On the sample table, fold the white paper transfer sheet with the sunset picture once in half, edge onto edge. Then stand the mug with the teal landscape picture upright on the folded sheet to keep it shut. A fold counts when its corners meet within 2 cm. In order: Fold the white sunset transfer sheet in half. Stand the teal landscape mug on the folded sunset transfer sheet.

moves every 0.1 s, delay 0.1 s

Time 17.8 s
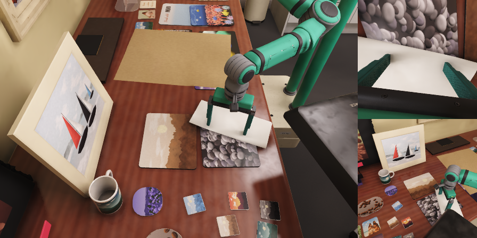C550 R544697406500600500405500531128e620619466

R500504500
R500505501
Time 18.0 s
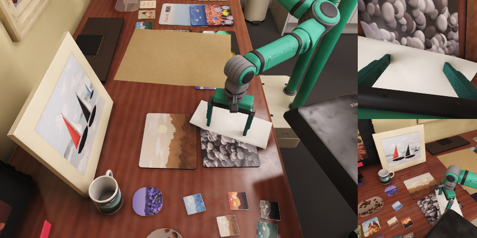C550 R544698406500600500405500531128e620619466

R500500500
hold
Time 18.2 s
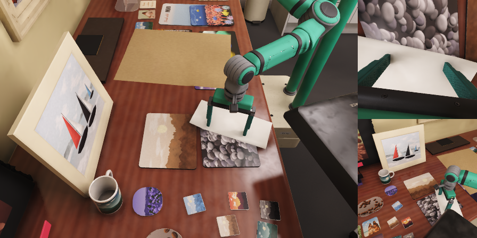C550 R544698406500600500405500531128e620619466

hold
hold
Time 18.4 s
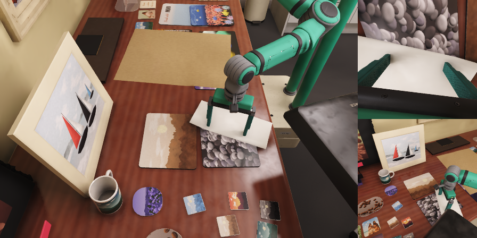C550 R544698406500600500405500532128e620619466

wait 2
R499487501
R498474500500500500497
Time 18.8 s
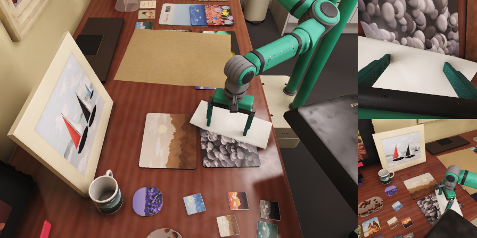C550 R544697406500600500405500532128e620618466

R491467494498500500500
R480467488497500501500
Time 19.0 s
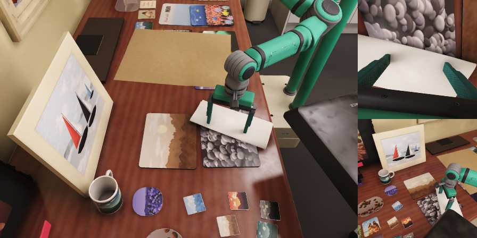C550 R544691406500600499405500531125e620614464

R464475478494501502500
R450485469492501503497
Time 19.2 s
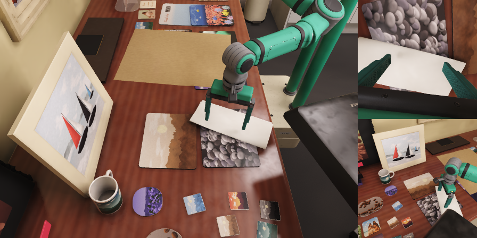C550 R538683402499600496405500532125e617612459

R442490464490501504500e461517474
R442490463489501505497e458523478
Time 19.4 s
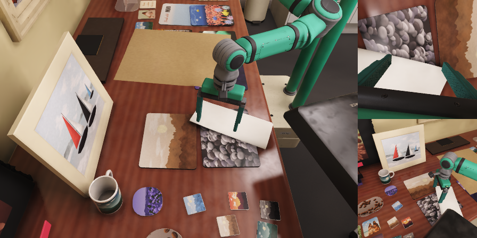C550 R527681395497599490405500533122e608614452

R442490464489501504500e459512477
R442490463489501504500e460501475
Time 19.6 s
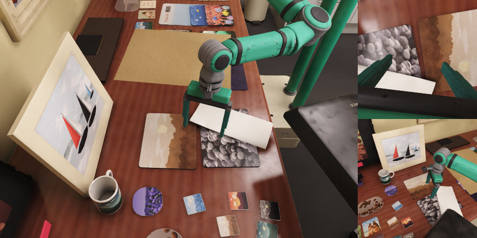C550 R514679387494598483406500533119e599617447

R442490463489501504500e460498476
R442489463489501504495e459497478
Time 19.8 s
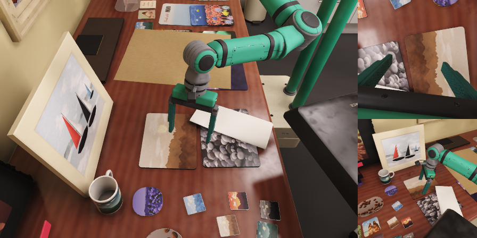C550 R502677379491597476406500534119e590616441

R442489464489501505500
R442489463489501505497
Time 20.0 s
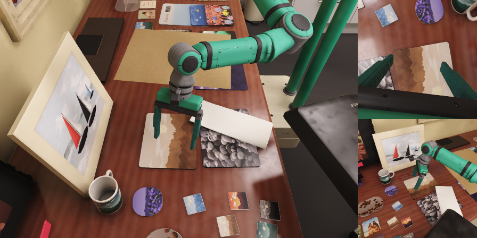C550 R489674371488594469406500535114e581615437

R442489463488501504500
R442489464488501504500e454496487
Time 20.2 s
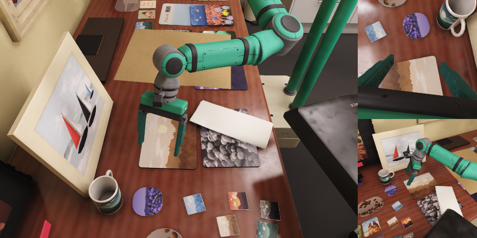C550 R477672362485591462406500535111e571613432

R443489464489501505500e453497490
R445491465489501504497e454496492
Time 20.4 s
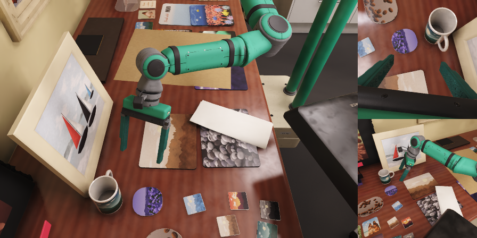C550 R464670355483588455407500536111e560612430

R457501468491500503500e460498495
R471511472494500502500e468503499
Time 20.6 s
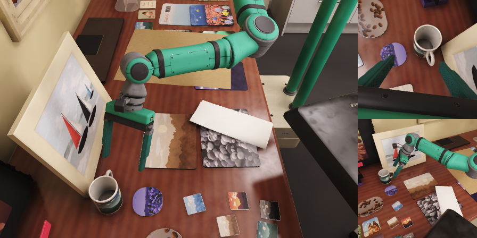C550 R453668347481584450407500536108e551611428

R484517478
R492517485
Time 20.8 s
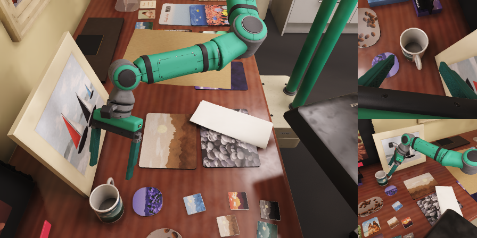C550 R448672342480583447407500536108e545612428

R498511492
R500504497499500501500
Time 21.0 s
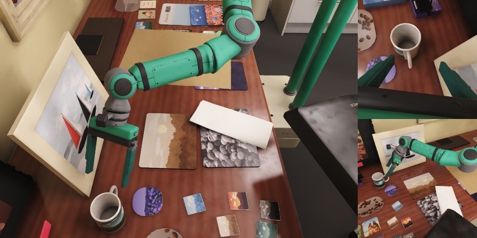C550 R447675339480582447407501536108e543613428

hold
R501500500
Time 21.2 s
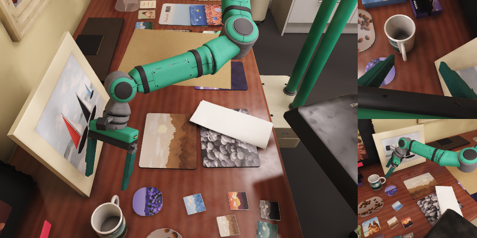C550 R447675339479582447407500536108e543613428

R502500499498500500500
R506502490492500503500
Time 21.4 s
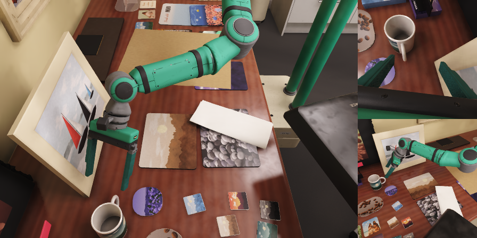C550 R447675339479582446407500536108e544613429

R511503480485501507500
R514504474479501509500
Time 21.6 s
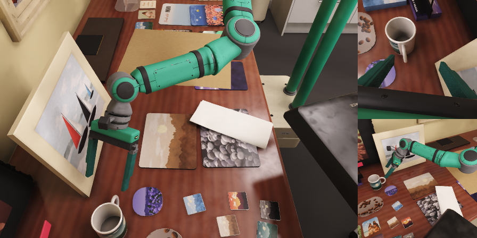C550 R449676336477577440407500536108e549617430

R514503473477501510500e526537519
R511504474478501510500e516540521
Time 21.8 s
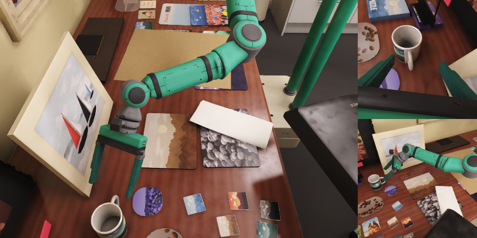C550 R452677330472564429407500537108e554624434

R508504473480501509500e505535520
R501508475487501505500e492520511
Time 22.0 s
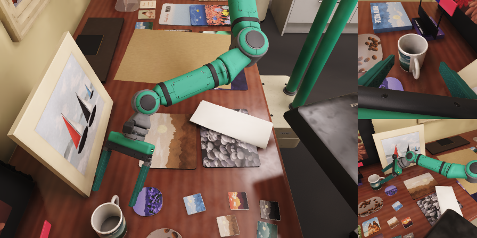C550 R454678324467551420407500538108e556631438

R498511477e483505501
R494511478e476497497
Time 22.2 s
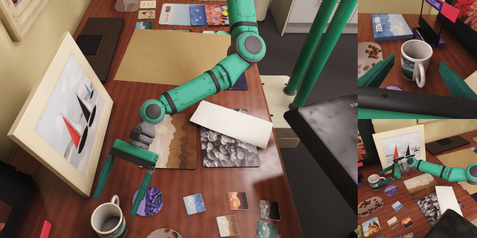C550 R454679319465544417408500539108e552632438

R492511479e473495496
R491510481
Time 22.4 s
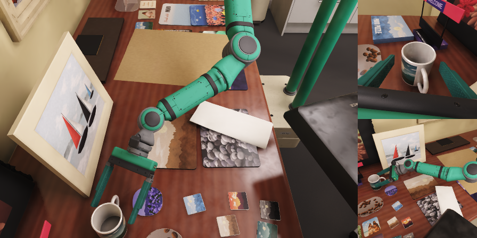C550 R453682314465544417408500539108e546631437

R493507484
R496504491
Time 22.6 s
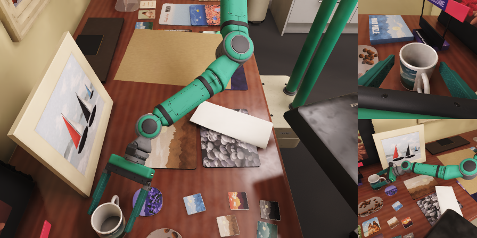C550 R451684310465544417408500539108e541630436

hold
R500500500
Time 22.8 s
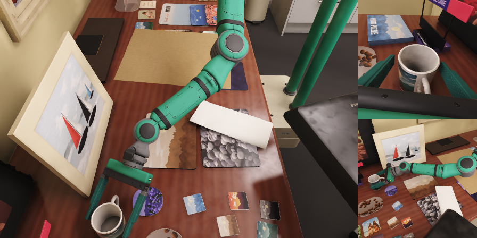C550 R450685309465544417408500538108e540629436

hold
R500500500500500500460
R500500500500500500460
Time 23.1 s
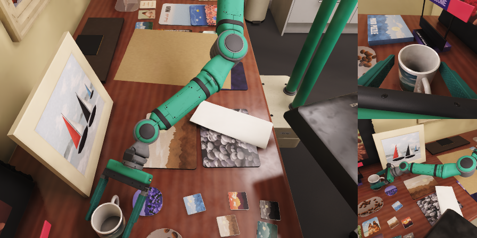C550 R450685309465544417408500538108e540629436

R500500500500500500460
R500500500500500500490
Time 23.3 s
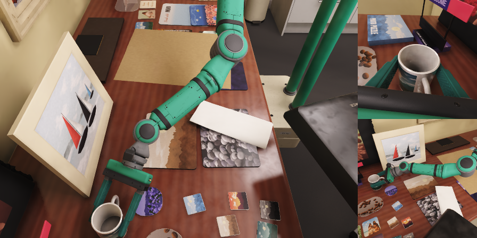C550 R450685309465543417408500539081e540629436

R500498500500500500490
R502491502500500500490
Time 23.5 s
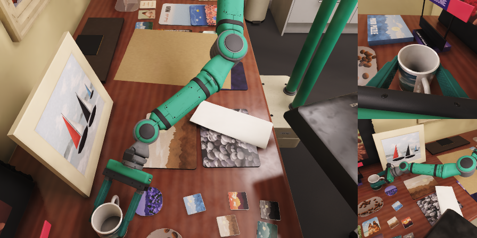C550 R450685309465544417408500538081e540629436

R504481505
R506473506
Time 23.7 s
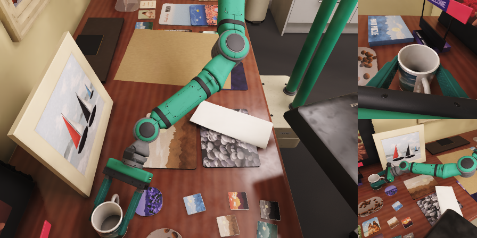C550 R451681310466544417408500538081e543628435

R506470506e521493497
R505474505
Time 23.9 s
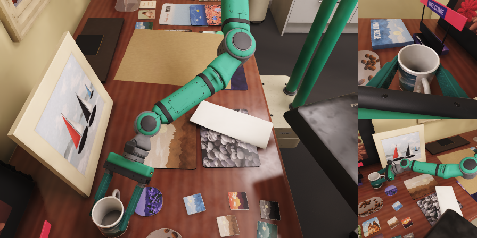C550 R453675311466544417408500538081e548627434

R504480504
R502488503
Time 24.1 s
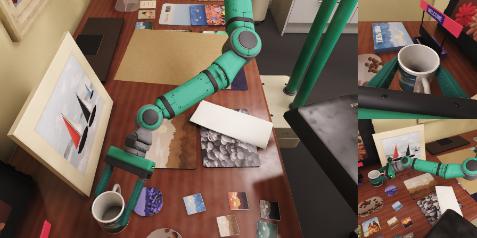C550 R453671312466544417408500538081e550625434

hold
hold
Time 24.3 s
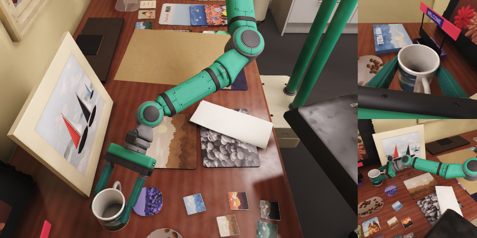C550 R454670312465544417408500539081e551625434

hold
R509499509
R519499520
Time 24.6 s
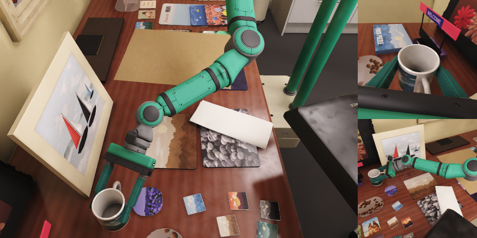C550 R454670313465544417408500539081e553626434

R529499531500501500500e544517516
R535499539
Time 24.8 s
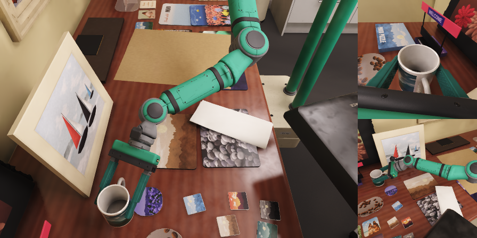C550 R459670318466544417408500538081e562629438

R541499543500501501500
R541499544500501501500e554518530
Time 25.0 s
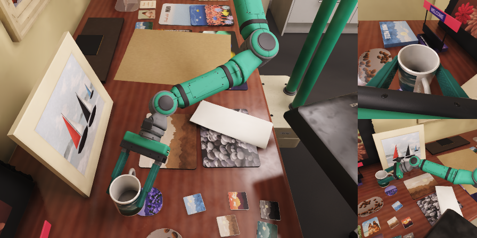C550 R467670327465544417408500539081e574633443

R541500544500501500500e551517533
R541500545500501500500e549514535
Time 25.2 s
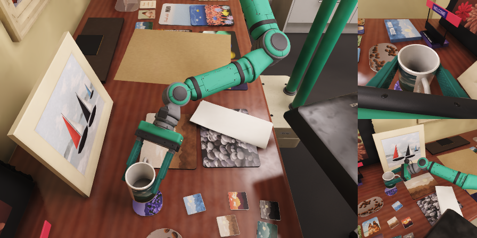C550 R476670337464543417408500540081e585637451

R542500545500501500500e548511538
R541499545500501500500e546509540
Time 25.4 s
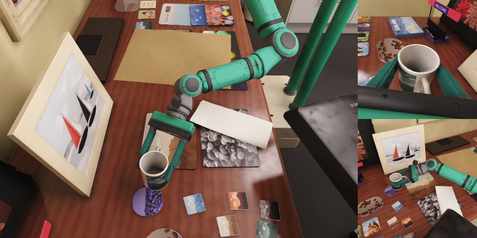C550 R485670347464543418409500540081e595640459

R541499545500501500500e544506542
R541500545e543503544
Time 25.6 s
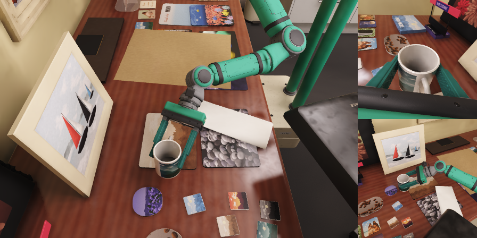C550 R493670357463543418409500541081e605641468

R541500545501501500500e542499546
R541499545501502500500e541496549
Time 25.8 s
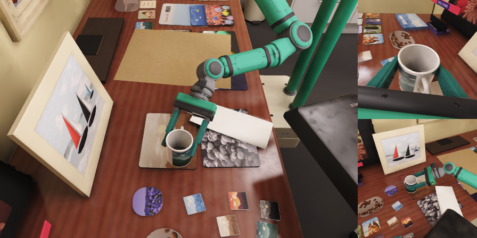C550 R502670367463543418409500541081e613641479

R542499545e540492551
R542500545500501500500
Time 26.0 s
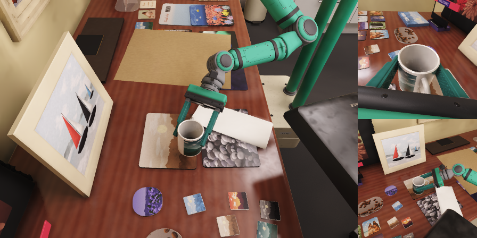C550 R511670377462544419409500543081e622640490

R541500545
R541500545500501500500
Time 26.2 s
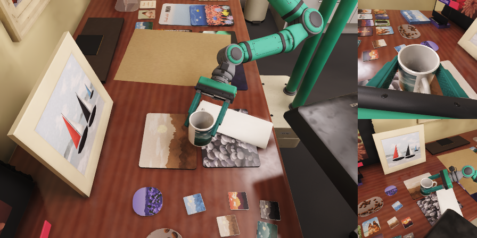C550 R520670387461543419410500543081e629637502

R541499545
R541500544500501500500e526474562
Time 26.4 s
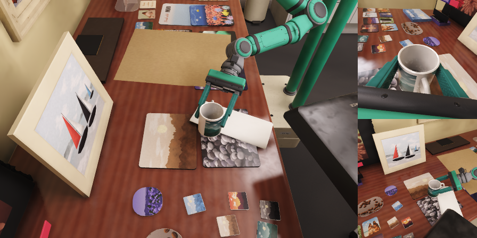C550 R529670396461543419410500543081e635632515

R536504539e519477558
R530509533501502500500e512482550
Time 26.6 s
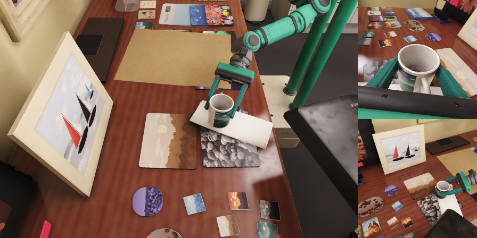C550 R537670406461543419410500544081e639628529

R520516522e504493536
R511523512e497504523
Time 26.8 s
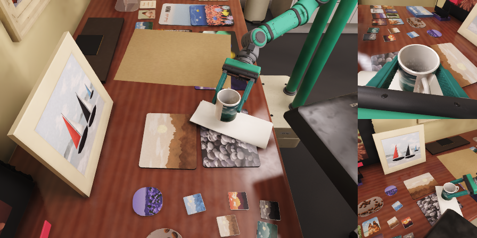C550 R543672412460544419411500545081e640626537

R505524507e494510514
R504520504e494509510
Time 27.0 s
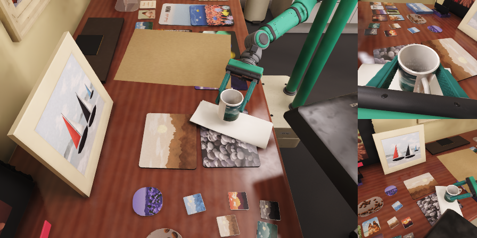C550 R544678414459544420411500545081e639628541

R502511502e497505505
Re499501501
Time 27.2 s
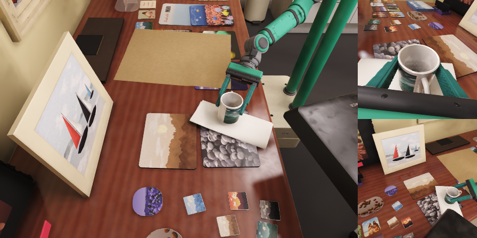C550 R545682415459544420411500545081e638630542

hold
hold
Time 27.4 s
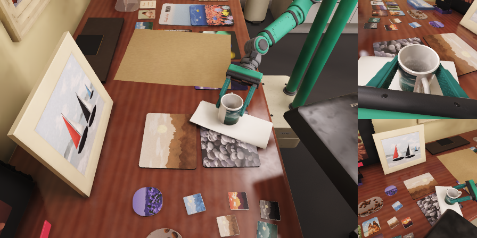C550 R545682415459544420411500545081e638630542

hold
hold
R500501500
